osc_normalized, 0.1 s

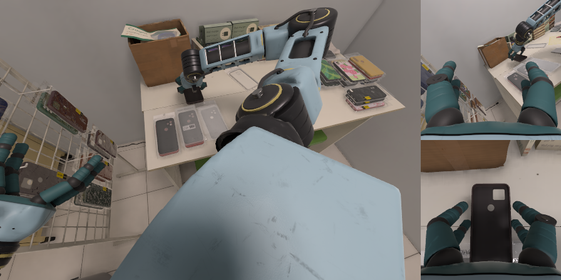R 437 -497 72, 41 -40 -82, -70 -71 0, 73, tips 19 -46 131, 19 44 131, -19 46 131, -19 -46 131. L 392 -19 277, 40 -92 -7, -86 -34 -39, 112, tips 19 66 131, 19 -66 131, -19 -66 131, -19 66 131. Camera 85 -60 540, 25 -44 -86, -87 -50 0

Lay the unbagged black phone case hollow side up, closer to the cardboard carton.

[0.009, -0.071, -0.036, 0.000, 0.000, 0.000, -0.31, 0.000, 0.000, 0.000, 0.000, 0.000, 0.000, 0.000, 0.000, 0.000, 0.000, 0.000, 0.000, 0.000, 0.000, 0.000, 0.000, 0.000, 0.000, -1.00, 0.000, 0.000, 0.000, 0.000, 0.000, 0.000, 0.000, 0.000, 0.000, 0.000, 0.000, 0.000]
